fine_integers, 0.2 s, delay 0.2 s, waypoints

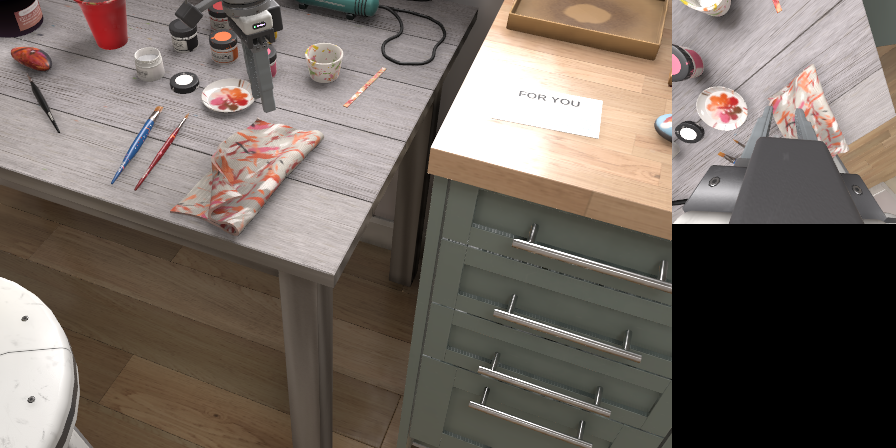R 491 350 822, 5 -12 -99, 5 -99 12, 32. Camera 258 -483 1463, 26 63 -73, 92 -38 0
49062,34987,82196,30223,813,730,3234

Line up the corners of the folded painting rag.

49153,35004,82505,31397,853,28,3234
